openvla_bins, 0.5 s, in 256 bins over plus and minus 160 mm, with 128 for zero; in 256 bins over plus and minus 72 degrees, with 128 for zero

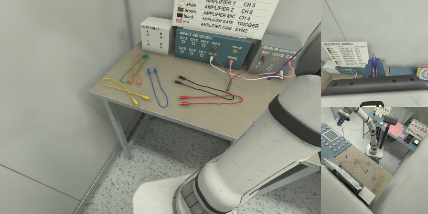R 459 -398 187, 24 -36 90, 96 19 -18, 11. Base. Head -10 49. Camera 475, 0 -65 -76

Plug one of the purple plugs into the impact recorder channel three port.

110 131 92 133 129 127 0 128 128 128 128 128
